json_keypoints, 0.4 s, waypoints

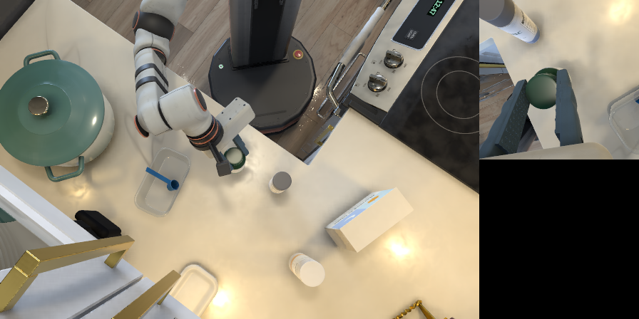R 496 -212 131, 41 29 -87, 59 -81 0, 37. Camera 617 -210 936, -15 3 -99, 16 99 0
{"arm": {"points": [447.3, -247.0, 235.0, 479.4, -188.8, 131.2, 512.8, -234.9, 131.2]}}

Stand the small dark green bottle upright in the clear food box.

{"arm": {"points": [430.4, -359.4, 331.3, 470.3, -309.9, 226.8, 492.7, -352.1, 226.3]}}
